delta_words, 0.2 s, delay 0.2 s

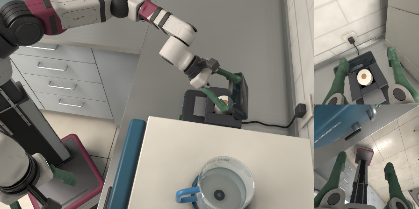R -242 584 159, 0 100 0, -82 0 -57, 100. L 198 709 488, 80 46 -38, -42 0 -91, 100. Camera 940, -2 84 54, 100 3 0

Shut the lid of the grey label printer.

R right 2 down 1 near 2 L left 66 down 54 away 11 tipaway 1 cw 1 tipleft 2
